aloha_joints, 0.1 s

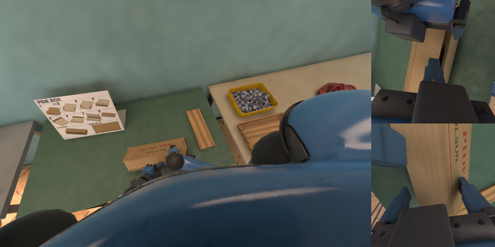R joints -58 -17 127 -19 -100 -32, 287 -16 106, 36 -3 -93, 93 -7 36, 93. L joints -34 -49 138 9 -42 -73, 256 68 135, 54 -49 -68, -77 4 -64, 0. Torso joints 733. Base. Camera 92 -20 841, 45 -15 -88, -31 -95 0
[-0.601, -0.857, 2.403, 0.151, -0.732, -1.266, 0.00, -1.018, -0.293, 2.218, -0.328, -1.739, -0.559, 0.99, 0.733, 0.000, 0.000, 0.000]

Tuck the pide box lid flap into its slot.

[-0.569, -0.840, 2.389, 0.184, -0.741, -1.312, 0.00, -1.018, -0.292, 2.214, -0.329, -1.738, -0.550, 0.99, 0.733, 0.000, 0.000, 0.000]
